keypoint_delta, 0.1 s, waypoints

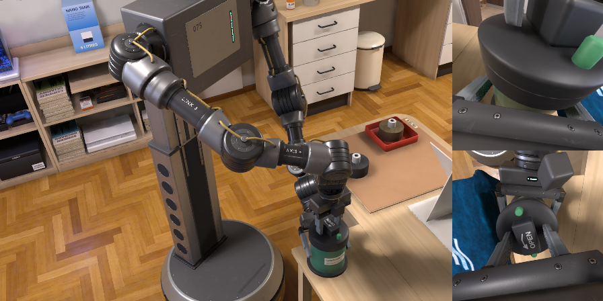R 194 1056 949, 0 100 0, 88 0 47, 54. L 195 1159 945, 17 37 -91, -98 0 -18, 110. Base. Camera 1951, -6 62 78, 100 10 0

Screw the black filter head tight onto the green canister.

R500470500500500500500500500 L500489530500502499500502501 B500500500
